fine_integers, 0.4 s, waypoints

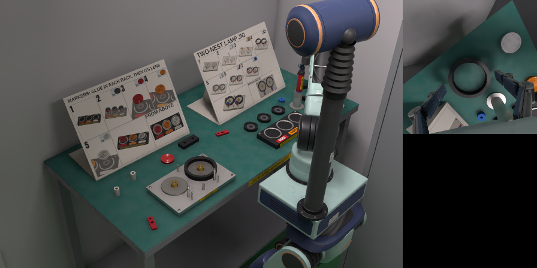R 411 -529 913, 0 1 -100, -94 34 0, 128. Base. Camera -610 1094 2055, 58 -56 -60, -69 -72 1
41119,-52911,91287,-17996,25709,70,12843,0,0,0

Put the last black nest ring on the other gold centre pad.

41291,-53008,89322,-17992,25691,-76,12840,-10,7,0
